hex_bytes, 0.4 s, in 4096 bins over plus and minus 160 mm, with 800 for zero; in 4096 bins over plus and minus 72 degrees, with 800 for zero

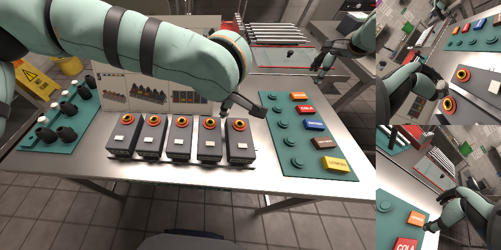R 415 292 419, 0 100 0, 35 0 94, 59, tips 13 3 105, 18 75 105, 4 75 105. L 93 291 262, -1 100 0, -47 0 -88, 19, tips 13 -23 105, 18 -55 106, 3 -54 105. Base. Head 5 37. Camera 408, -2 80 60, 100 3 0

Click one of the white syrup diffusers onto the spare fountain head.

7FD80080080080080043A800800800800800800800800800A2F75386A7FF800809F407FC83680D7FE7EA80A800800800800800800800800
